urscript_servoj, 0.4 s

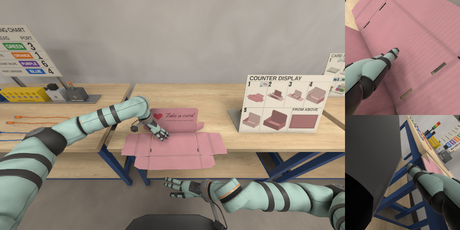R joints 35 55 -71 141 35 -57 44, 255 -47 825, 7 16 -98, 37 91 17, 25, tips 46 87 63, 22 121 82, 4 128 86. L joints 68 43 -60 93 106 -93 5, 484 112 884, -4 38 -92, -12 92 38, 26, tips 46 -87 63, 22 -121 81, 4 -132 81. Torso joints 245. Base. Head 0 37. Camera 139 0 1375, 72 0 -70, 0 -100 0
servoj([0.6095, 0.9512, -1.2459, 2.4567, 0.6190, -0.9868, 0.7613]) # right
rq_move(177) # right
set_thumb([0.046, 0.087, 0.063]) # right
set_index([0.022, 0.121, 0.082]) # right
set_middle([0.004, 0.128, 0.086]) # right
servoj([1.1901, 0.7556, -1.0422, 1.6239, 1.8556, -1.6317, 0.0796]) # left
rq_move(172) # left
set_thumb([0.046, -0.087, 0.063]) # left
set_index([0.022, -0.121, 0.081]) # left
set_middle([0.004, -0.132, 0.081]) # left
set_torso([0.245])
set_base([0.000, 0.000, 0.0000])
set_head([0.0016, 0.6490])

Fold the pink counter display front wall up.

servoj([0.5929, 0.9431, -1.2652, 2.3993, 0.5873, -0.9238, 0.7253]) # right
set_thumb([0.047, 0.087, 0.063]) # right
set_middle([0.003, 0.128, 0.086]) # right
servoj([1.2206, 0.7245, -1.0935, 1.5793, 1.8615, -1.6843, 0.1204]) # left
rq_move(219) # left
set_thumb([0.046, -0.088, 0.063]) # left
set_index([0.022, -0.120, 0.081]) # left
set_middle([0.000, -0.112, 0.101]) # left
set_torso([0.244])
set_base([0.000, 0.000, 0.0001])
